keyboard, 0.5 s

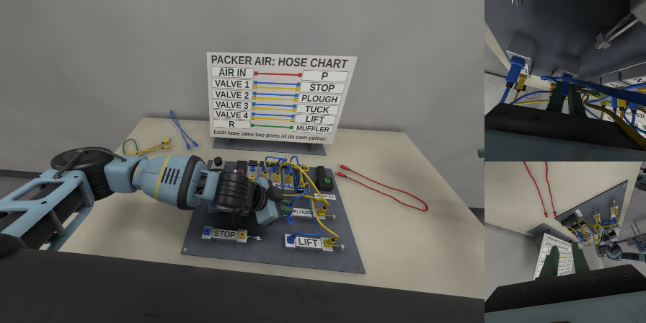R 551 270 238, -67 67 32, -43 0 -90, 25. L 132 449 205, 75 65 12, -17 1 99, 13. Base. Head 5 50. Camera 521, 0 76 64, 100 0 0

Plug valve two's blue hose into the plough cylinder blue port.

L> a1 r13 x13
